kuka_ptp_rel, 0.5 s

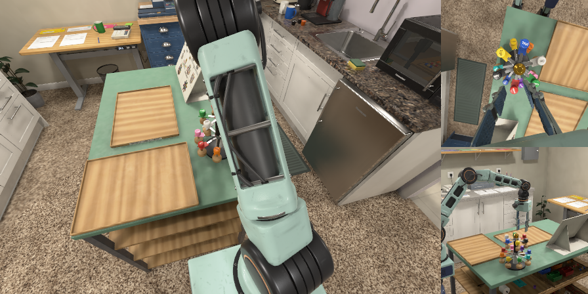R joints -14 37 -29 74 18 74 136, 605 -35 266, 0 0 -100, -48 88 0, 46. Torso joints 431. Base. Head -15 50. Camera -5 115 703, 62 -17 -77, -26 -97 0

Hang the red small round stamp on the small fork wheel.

PTP_REL {A1 0.14, A2 -5.42, A3 2.40, A4 7.45, A5 -3.23, A6 -2.82, A7 -14.49}
